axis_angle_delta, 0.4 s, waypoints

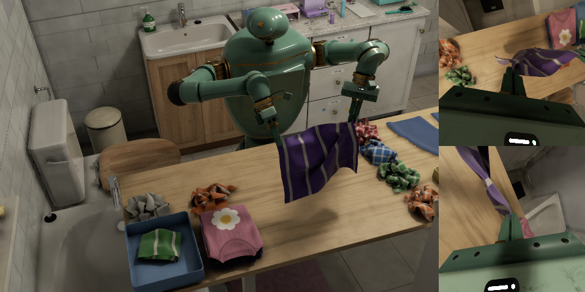R 611 -147 305, 59 17 -79, 80 -21 56, 2. L 642 97 362, 23 -30 -93, -50 -85 15, 2. Base. Camera 1736 -583 1243, -77 16 -62, 26 96 -7

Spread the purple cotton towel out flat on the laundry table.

right position: 1.4 -1.8 1.1; rotation: -0.92 -0.20 -0.34 9.3; gripper: 0.3
left position: 2.3 -1.1 -2.2; rotation: -0.39 0.52 0.76 17.9; gripper: 0.3
base: 0.0 0.0 0.0
